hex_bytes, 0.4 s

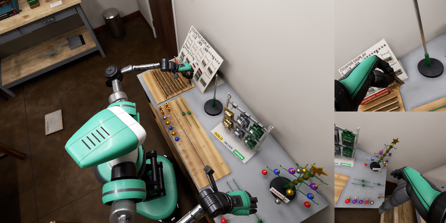R 140 868 101, 0 100 0, 99 0 12, 96, tips 15 -12 123, 21 106 124, 4 106 125, -13 107 122, -28 104 102. L 5 1077 881, 23 97 -1, -87 20 -45, 0, tips 15 -42 124, 23 -53 125, 6 -53 125, -10 -42 56, -22 -42 51. Base. Camera 1301, -11 86 50, 99 13 0

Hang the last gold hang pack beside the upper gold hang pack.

800800800800800800000800800800800800800800800800800800800800800800C8B8487968877C078FFFF800800800800800800800800800800800800800800800800800800
